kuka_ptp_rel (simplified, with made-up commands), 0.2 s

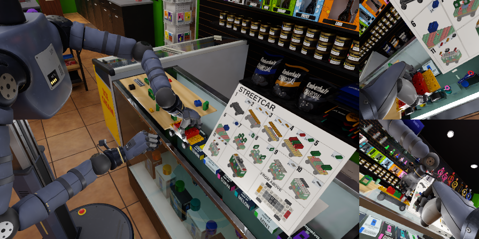R joints 0 37 -53 114 -91 -34 112, 453 -50 74, 78 37 -50, 45 21 87, 0, tips 21 44 80, 18 47 124, 6 43 74, -10 40 66, -22 39 60. L joints 71 14 -94 85 37 -92 110, 577 38 49, 0 -1 -100, -84 -54 0, 38, tips 15 -11 124, 15 -82 125, 7 -45 63, -10 -43 56, -22 -41 51. Torso joints 865. Base. Camera 511 -748 674, 2 82 -58, 100 -3 0

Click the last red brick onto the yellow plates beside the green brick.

R: PTP_REL {A1 0.07, A2 -0.07, A3 -0.01, A4 -0.12, A5 0.01, A6 0.03, A7 0.02}
L: PTP_REL {A1 -0.02, A2 0.00, A3 0.01, A4 -0.13, A5 0.01, A6 0.11, A7 -0.08}
L: GRIP(22.5)
